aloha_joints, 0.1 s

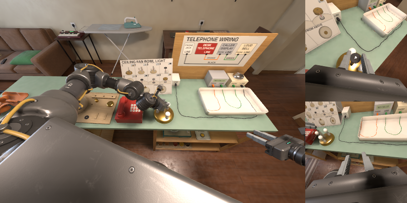R joints 94 87 -118 130 -20 -10 -101, 451 -351 230, 59 50 -64, 64 -77 0, 35. L joints 70 37 -98 123 -30 -57 -70, 526 97 163, 66 -37 -66, -49 -87 0, 31. Torso joints 816. Base. Head 22 53. Camera 119 27 704, 56 23 -80, 37 -93 0
[1.225, 0.647, -1.714, 2.143, -0.528, -0.993, -1.224, 0.29, 1.643, 1.526, -2.060, 2.274, -0.344, -0.169, -1.767, 0.31, 0.816, 0.000, 0.000, 0.000, 0.381, 0.921]

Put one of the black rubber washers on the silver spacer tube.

[1.150, 0.656, -1.725, 2.099, -0.373, -0.988, -1.391, 0.26, 1.643, 1.526, -2.060, 2.273, -0.344, -0.168, -1.767, 0.31, 0.816, 0.000, 0.000, 0.000, 0.382, 0.920]
